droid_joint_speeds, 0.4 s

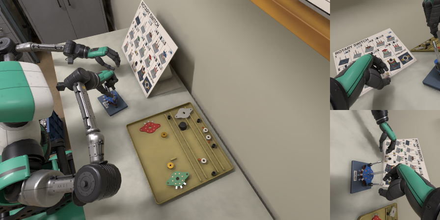R joints 143 34 -81 116 88 -73 20, 499 28 129, 35 -16 -92, 47 88 2, 14, tips 15 26 124, 15 68 126, 7 43 68, -10 40 60, -22 39 55. L joints 112 97 -79 134 75 -20 35, 569 224 78, 50 -43 -75, -75 22 -63, 20, tips 15 -30 124, 21 -64 125, 4 -65 125, -12 -65 122, -27 -67 109. Torso joints 51. Base. Camera 432 -577 806, 27 51 -82, 89 -45 2

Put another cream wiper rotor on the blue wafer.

[0.01, -0.01, 0.02, -0.03, 0.02, -0.02, -0.02, 0.83, 0.000, 0.000, 0.000, 0.000, 0.000, -0.002, 0.000, 0.003, 0.005, 0.000, -0.001, 0.005, -0.001, 0.000, 0.005, 0.00, 0.00, 0.00, 0.00, 0.00, 0.00, 0.00, 0.79, 0.000, 0.000, 0.000, 0.000, 0.000, 0.000, 0.000, 0.000, 0.000, 0.000, 0.000, 0.000, 0.000, 0.000, 0.000, 0.000, 0.000, 0.000, 0.000]
